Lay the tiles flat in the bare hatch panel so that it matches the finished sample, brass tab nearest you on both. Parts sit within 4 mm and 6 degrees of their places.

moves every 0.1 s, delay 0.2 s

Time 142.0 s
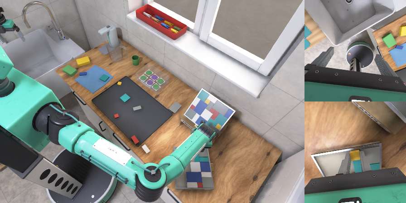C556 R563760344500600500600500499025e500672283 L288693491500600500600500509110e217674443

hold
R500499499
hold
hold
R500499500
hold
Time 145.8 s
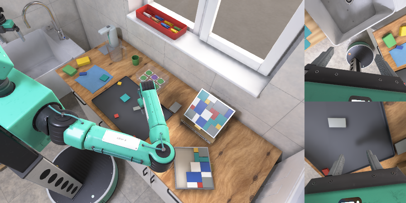C556 R492749404500600499586500552060e512687316 L288693492500600500600500509110e217674443

R458504534500490500500
R457505534500491501505
R458508534500491501500e494514553
R459510532500492500500
R464514528501494500497
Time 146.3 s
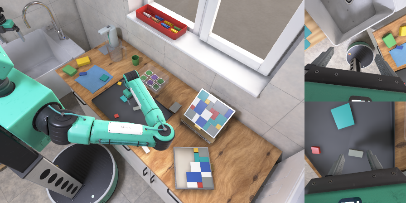C556 R470751422500600500575500566065e511696342 L288694492500600500600500509110e217674443

R472518522501497500500
R484517513
R494514504
R499508499
hold
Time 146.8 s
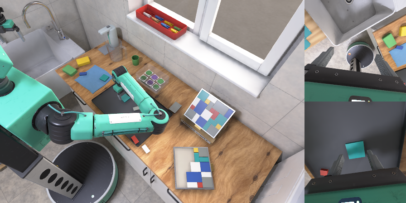C556 R456759434500600500570500571062e507702357 L288694492500600500600500509110e217673443

hold
hold
hold
R501499499
R502499499
hold
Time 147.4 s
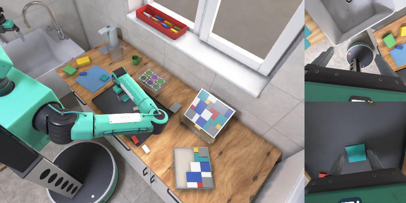C556 R456761434500600500570500571062e507703357 L288694492500600500600500509110e217673442

hold
hold
R501502499500499500500
R501505499
R501506498
R501506498
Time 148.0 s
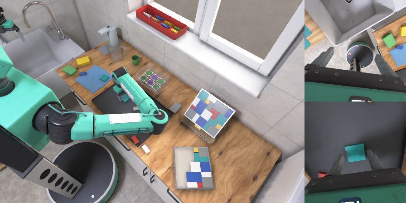C556 R456761434500600500570500572062e507703356 L288694492500600500600500509110e217673442

R501505499
R500504499
R500502499
hold
hold
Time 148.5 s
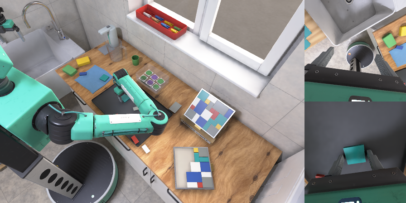C556 R456764434500600500570500572062e507704356 L288694492500600500600500509110e217673442

R500499499500500500484
hold
hold
hold
R501499499500500500495
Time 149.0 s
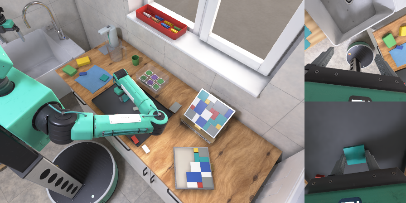C556 R456764434500600500570500572051e507704356 L288694492500600500600500509110e217673442

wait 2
R500499498
hold
R500496498
R501491498
R506485492
R515480482501501500500
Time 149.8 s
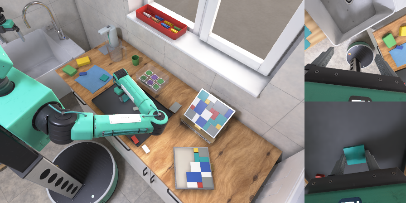C556 R457763434500600500570500572051e507703356 L288694492500600500600500509110e217673442

R524479470500503500500
R530483461500505500500
R532487456500507501500
R533490454500508500500
R533492454499509500500
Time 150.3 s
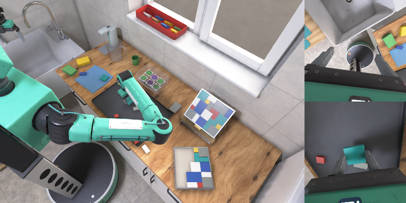C556 R469754419500600500574500567051e512695336 L288694491500600500600500509110e217673442

R533493454499509500500
R532494454500510500500
R531494452500510500500
R532495452500509500500
R531496452500509500500
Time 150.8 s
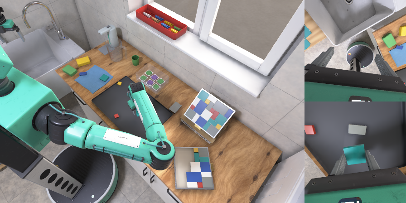C556 R486751395500600500585500553051e510684306 L288694492500600500600500509110e217673443

R531497452500509500500
R531496451500509500500
R531497451499509500500
R530497451499510500500e475477461
R529498451500510500500e474480465
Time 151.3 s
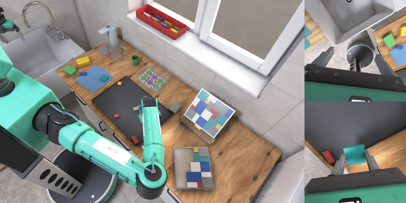C556 R502749370500600500592500539051e499669281 L288693491500600500600500509110e217673443

R528498451500509499500
R528499450500509499500
R528501450500509500500
R529499450500509500500
R528499450499509500500
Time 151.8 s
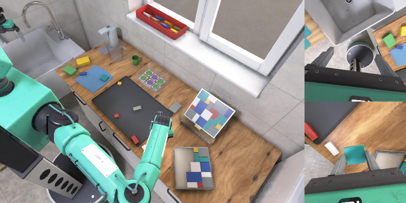C556 R517749345500600500597500523051e485659265 L288693491500600500600500509110e217673443

R528500450500510500500e481490485
R527501451500510499500e483493487
R526503450500509499500e485494489
R525505449500508500500e488495492
R522509453500506500500e493499495
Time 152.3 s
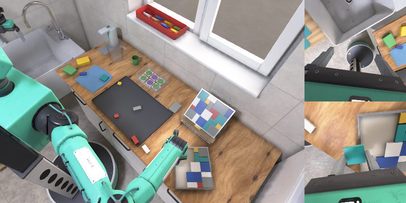C556 R531750319500600500600500506051e476653258 L288693491500600500600500509110e217673443

R519514459
R513516471499502499500
R506516485
R501511495
hold
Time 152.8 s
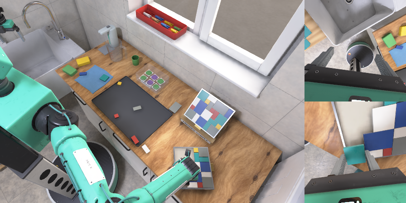C556 R540757302500600500600500499051e475653257 L288693491500600500600500509110e217673443

hold
hold
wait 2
R498499500
hold
hold
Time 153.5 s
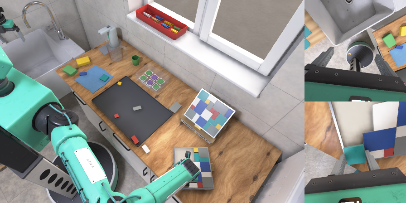C556 R540759302500600499600500499051e475654257 L288693491500600500600500509110e217673443

hold
R499500500501499500500
R499502499
R500503499
hold
R500501500
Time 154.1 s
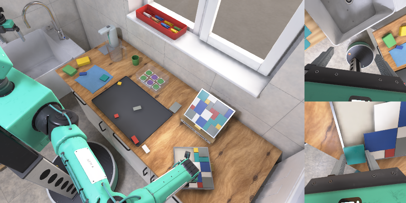C556 R540760302500600500600500500051e476654257 L288693491500600500600500509110e217673443

hold
R499501500
R500500499
hold
hold
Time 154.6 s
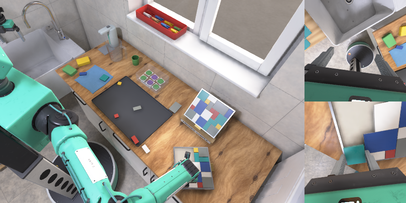C556 R540760302500600500600500500051e476654258 L288693491500600500600500509110e217673443

hold
hold
R500499499
hold
R499499499
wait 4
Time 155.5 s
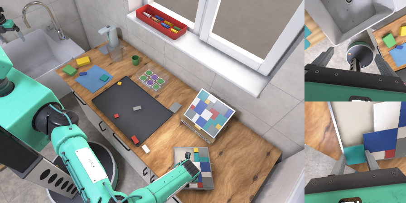C556 R540760302500600500600500500051e476654258 L288693491500600500600500509110e217673443

R499498499
hold
R499499499500499500514
R499499499500499500507
R499499499500500500500
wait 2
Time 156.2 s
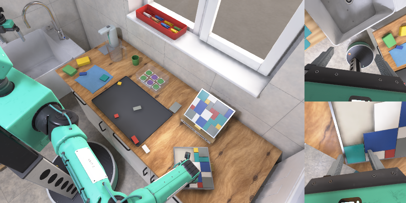C556 R540760301500600500600500501058e476654257 L288693491500600500600500509110e217673443

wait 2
R499494501
R498488504
R493484514
R488483526500499500500e499500500
R483485539500497500500e504503503
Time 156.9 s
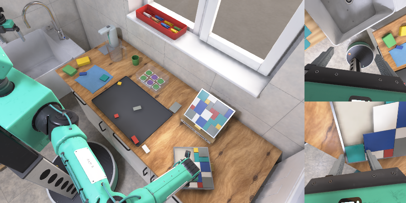C556 R539756304500600500600500501058e475653257 L288693491500600500600500509110e217673443

R480489547500494500500e509505506
R477491551500491500500e513505509
R476493551500489500497e515508511
R475494550500488501507
R475495550500488501505
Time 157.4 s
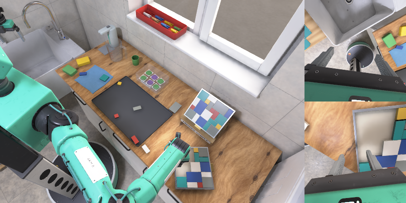C556 R529751328501600500599499513057e479655260 L288693491500600500600500509110e217673443

R475496550501488500500
R474497549501488500506
R473497549500487500500
R473497548500487500497
R472498548500488500500
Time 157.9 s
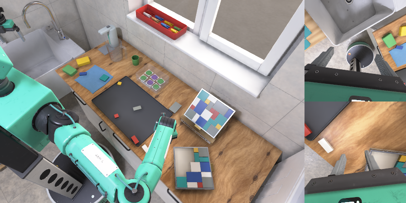C556 R516749354500600500594500534050e491662270 L288693491500600500600500509110e217673443

R472499548500488500500
R472499548501488500500
R471499548501488500496
R471499548500488500500
R471500549500488500497
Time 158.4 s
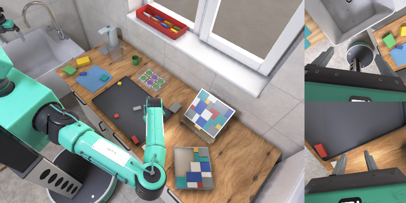C556 R502748379500600500584500554043e503674288 L288693492500600500600500509110e217673443

R472500548500488500500e518523552
R471500547500488500500
R471499547501488500500
R469500547501488501495
R470501547500488500500
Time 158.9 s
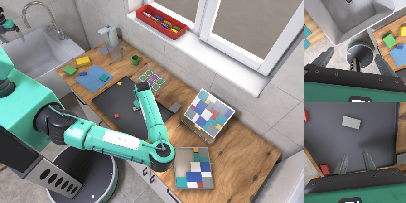C556 R487749405500600500571500571040e512687315 L288693492500600500600500509110e217674443

R469501547500488500500
R469502546501487500500
R469502545501487500500
R469502544500488500500
R469502544500488500500
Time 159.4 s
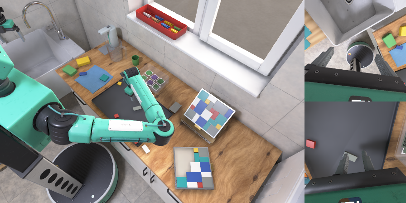C556 R471750429500600500553500585035e511695345 L288694492500600500600500509110e217674443

R468503544501488500500
R468504543501488500500
R466507543501490500500
R467509541501492500500
R470513535
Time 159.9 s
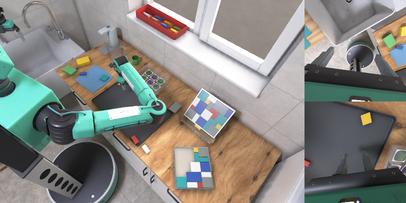C556 R454752453500600500534500594035e503700373 L288694492500600500600500509110e217674443

R476516528
R486516516
R495513506
R500507500
R500502498500499500500
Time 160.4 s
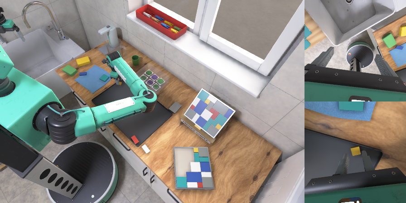C556 R444760466500600500531500595035e494704387 L288694492500600500600500509110e217674443

hold
hold
hold
hold
R501499499
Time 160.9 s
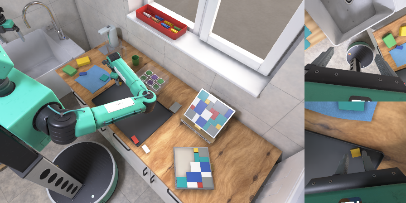C556 R444761465500600500530500595035e494704387 L288694492500600500600500509110e217674443

R502499498
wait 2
R500499499
hold
R500501499500499500500
R500503498500497500500
R501505498500496500500
R501506498501496500500
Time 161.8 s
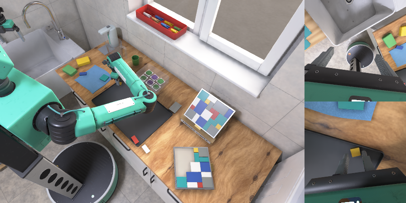C556 R444761465500600500529500596035e494704386 L288694492500600500600500509110e217674443

R501506498
R500505498500499500500
hold
R500501499
hold
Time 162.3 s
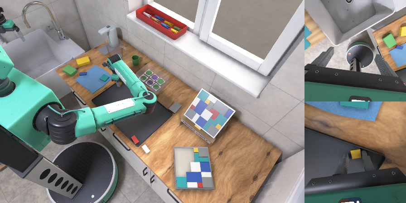C556 R444764465500600500525500597035e494706386 L288694492500600500600500509110e217674443

R500499499500500500485
R500499499
hold
hold
hold
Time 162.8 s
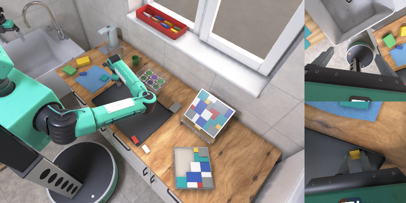C556 R444764465500600500525500597025e493706386 L288694492500600500600500509110e217674443

R500500498501500500495
hold
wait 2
R501494498
R503488496
R512482487
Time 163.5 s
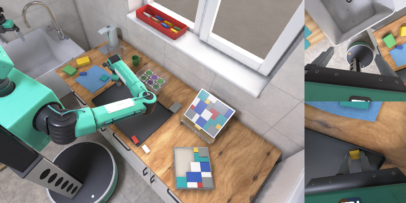C556 R444764465501600500524499597025e494705386 L288694492500600500600500509110e217674443

R522480476500501500500
R530481465500504501500
R534485458499508501500
R535490455499511500500
R535492455499512500500
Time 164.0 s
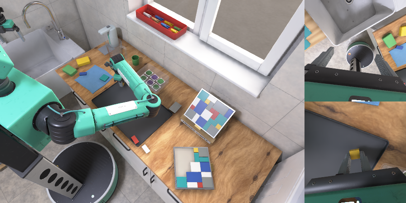C556 R454756454500600501528499596025e503701371 L288694492500600500600500509110e217674443

R535493454500513500500e517488448
R536492454500514500500e514486446
R536493453500514500500e511486445
R535495452499514500500
R534496452499513500500
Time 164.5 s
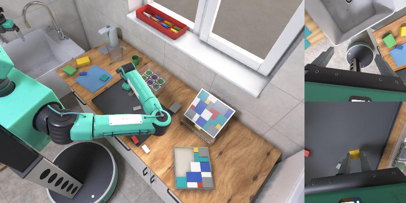C556 R472752431500600501549499587025e512694343 L288693492500600500600500509110e217674443

R533496454500513500500
R533496453500514500500
R532496451500514500500
R532497451500513500500
R531497450500513500500
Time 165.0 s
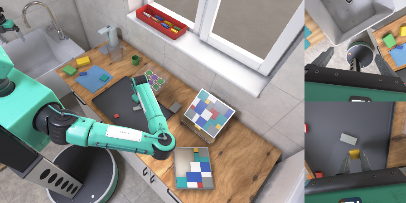C556 R490750407500600500569500572025e511686313 L288694492500600500600500509110e217674443

R531497450499514500500
R530498451499514500500
R529499451500514500500
R530499450500513500500
R530499449500513500500
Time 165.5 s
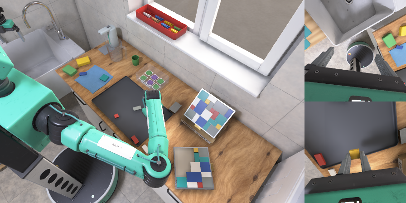C556 R506749382500600500585500553025e503675288 L288693491500600500600500509110e217674443

R529499449500514500500
R528499450500514499500
R529500450500514499500e478483473
R528501449499513500500
R528501449500513500500
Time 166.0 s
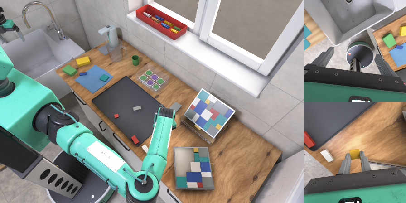C556 R521749356500600500595500531025e491663271 L288693491500600500600500509110e217674443

R527502448500514500500
R526503449500514500500
R524505449500511500500e486492488
R523507449499509499500e488495490
R521511455500506499500e492498493
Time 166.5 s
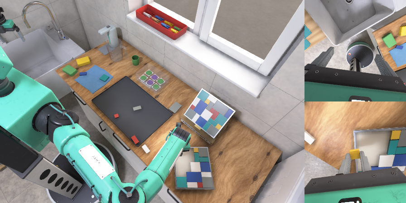C556 R535750330500600500600500507025e482656263 L288693491500600500600500509110e217673443

R517514464
R510515477
R503513490
R500507497
hold
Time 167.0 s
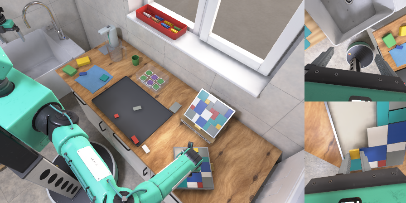C556 R544757311500600500600500500025e481656261 L288693491500600500600500509110e217673443

hold
hold
hold
R499500500
R498500501
hold
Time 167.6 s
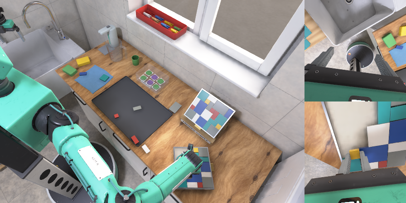C556 R544758311500600500600500500025e481656261 L288693491500600500600500509110e217673443

hold
hold
R498500499500501500500
R497501498
R497502497500501500500
hold
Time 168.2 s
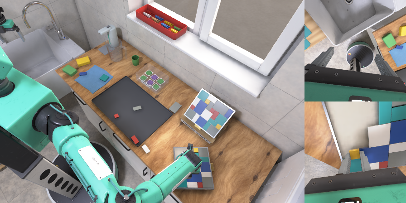C556 R543759311500600500600500499025e481656261 L288693491500600500600500509110e217673443

R499501499
R499501499
hold
R500500498
hold
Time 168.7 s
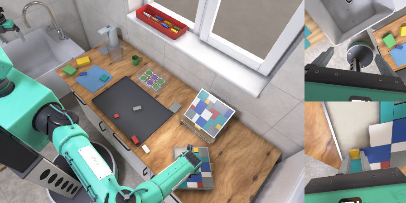C556 R543760311500600500600500499025e481656261 L288693491500600500600500509110e217673443

R500499498
hold
R500499499
hold
hold
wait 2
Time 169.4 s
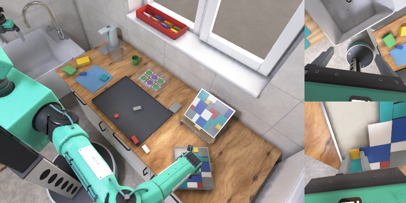C556 R544760310500600500600500499025e481656261 L288693491500600500600500509110e217673443

hold
R500499499
hold
hold
hold
R499499500500500500515
R499499500500500500507
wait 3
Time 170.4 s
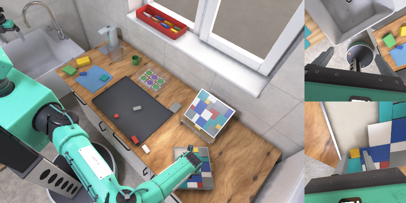C556 R544760311500600500600500499032e481656262 L288693491500600500600500509110e217673443

hold
R499494500
R497488503
R491483514
R484481526500499500505
R478483538500497500500e502502502
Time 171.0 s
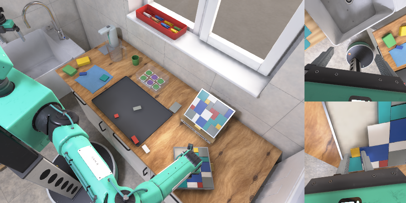C556 R542756313500600500600500499032e480655261 L288693491500600500600500509110e217673443

R475487546500496500500e507506505
R473491550500495500500e512509509
R473493550500495500506e515509512
R471496549500495500500e517512515
R470496549501495500505
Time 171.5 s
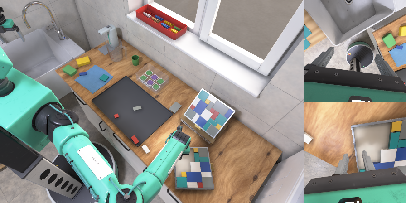C556 R530750336500600500600500506043e484658264 L288693492500600500600500509110e217673443

R469497549501495500500
R468498548500495501504
R468499548500495501500
R468500547500495500505
R468501546500495500500
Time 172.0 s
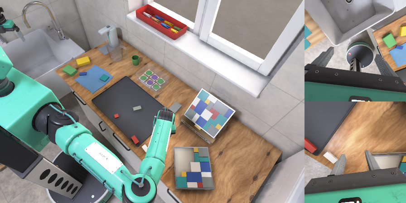C556 R514749362500600500599500515052e495666275 L288693491500600500600500509110e217673443

R468501546501495500504
R468502546501495500500
R468503546500495500500
R467504545500495500500
R467504545500495500500e515525551
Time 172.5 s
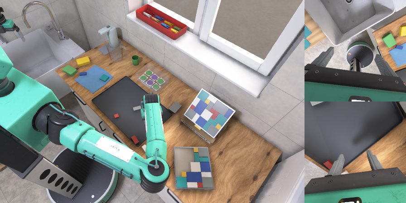C556 R498750386500600500597500524061e506679295 L288693491500600500600500509110e217673443

R466506545501495500500e513522553
R466508544501496500500
R470513537500497500500
R476515529500498500500
R485517516
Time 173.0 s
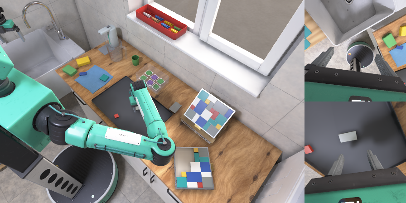C556 R481755409500600500595500531061e512691322 L288694492500600500600500509110e217674443

R494514506
R499508500
hold
hold
R500499499
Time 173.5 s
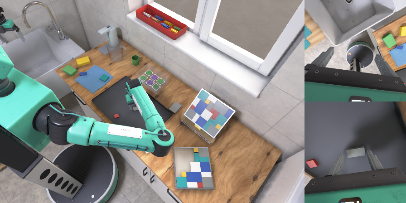C556 R477761414500600500595500532061e512695328 L288694492500600500600500509110e217674443

hold
hold
R500499498
R501499498
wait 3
R500502500
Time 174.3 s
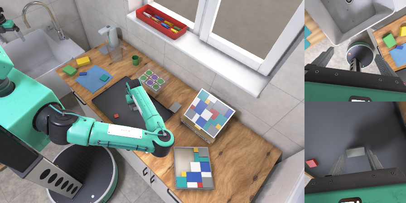C556 R477760413500600500595500532061e512695328 L288694492500600500600500509110e217674443

R500505501
R500507501
R500507500
R500506499
R500504499
R500502499
